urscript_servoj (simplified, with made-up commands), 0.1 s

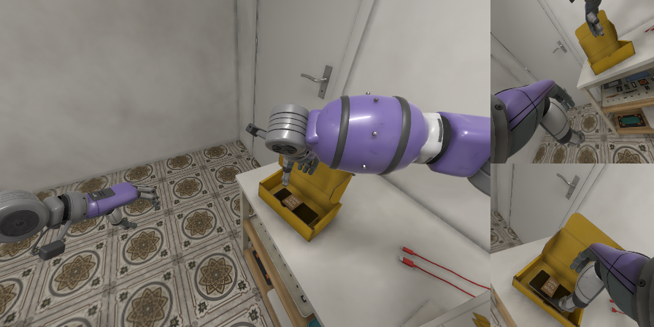R joints 115 28 -96 104 53 -101 115, 543 -101 953, 2 0 -100, 76 -65 2, 63, tips 15 8 125, 21 85 125, 4 86 126, -13 86 122. L joints 68 92 -71 121 86 -12 -11, 429 293 889, 21 -15 -97, -79 55 -26, 56, tips 15 -12 125, 21 -82 125, 4 -83 126, -13 -82 122. Torso joints 425. Base. Camera 172 7 1314, 74 6 -66, 8 -100 0
right: servoj([2.0114, 0.4946, -1.6756, 1.8237, 0.9262, -1.7559, 2.0138])
right: rq_move(88)
right: set_thumb([0.015, 0.008, 0.125])
right: set_index([0.021, 0.085, 0.125])
right: set_middle([0.004, 0.086, 0.126])
right: set_ring([-0.013, 0.086, 0.122])
left: servoj([1.1901, 1.6132, -1.2413, 2.1144, 1.4923, -0.2173, -0.1979])
left: rq_move(107)
left: set_thumb([0.015, -0.012, 0.125])
left: set_index([0.021, -0.082, 0.125])
left: set_middle([0.004, -0.083, 0.126])
left: set_ring([-0.013, -0.082, 0.122])
set_torso([0.425])
set_base([0.000, 0.000, 0.0000])

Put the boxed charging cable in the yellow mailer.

right: servoj([2.1020, 0.5631, -1.6209, 1.9943, 0.9797, -1.7768, 1.9004])
right: rq_move(89)
right: set_thumb([0.015, 0.008, 0.124])
right: set_ring([-0.013, 0.085, 0.122])
left: servoj([1.1906, 1.6142, -1.2410, 2.1146, 1.4927, -0.2176, -0.1985])
left: rq_move(106)
left: set_ring([-0.013, -0.083, 0.122])
